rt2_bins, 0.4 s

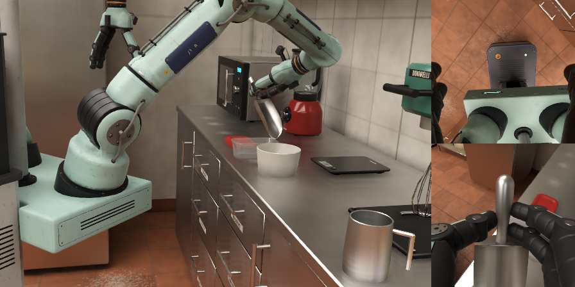R 642 -315 247, 22 82 -53, 97 -26 0, 11, tips 0 -17 176, 15 17 178, -15 16 178. L 403 70 314, 0 0 -100, 0 -100 0, 152, tips 0 92 177, 15 -91 178, -15 -91 178. Camera -732 -995 447, 83 50 -24, 53 -85 4

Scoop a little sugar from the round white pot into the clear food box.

0 126 116 103 149 122 122 255 128 128 128 128 128 128 128 128 128 128 128 128 128 128 128 0 128 128 128 128 128 128 128 128 128
